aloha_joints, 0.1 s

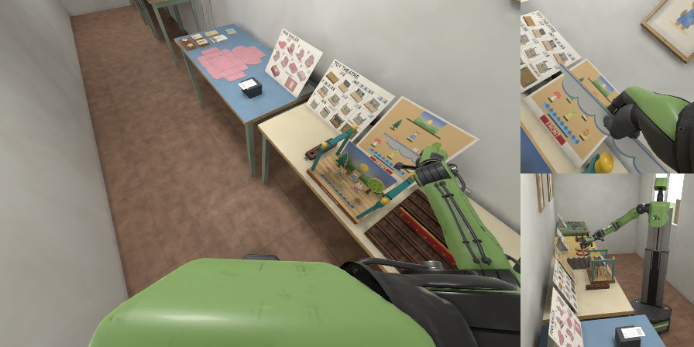R joints 0 54 86 -46 55, 512 -601 1051, 24 -38 -89, 74 -52 42, 0, tips 20 59 115, 21 72 127, 4 65 128, -9 33 67. Torso joints 872. Base. Camera 118 2 1611, 51 2 -86, 3 -100 0
[-0.009, 0.941, 1.506, -0.809, 0.957, 0.00, 0.020, 0.059, 0.115, 0.021, 0.072, 0.127, 0.004, 0.065, 0.128, -0.009, 0.033, 0.067, 0.872, 0.000, 0.000, 0.000]

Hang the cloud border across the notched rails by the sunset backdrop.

[0.065, 0.868, 1.621, -0.965, 0.879, 0.00, 0.021, 0.076, 0.103, 0.021, 0.062, 0.126, 0.004, 0.056, 0.125, -0.009, 0.034, 0.067, 0.872, 0.000, 0.000, 0.000]
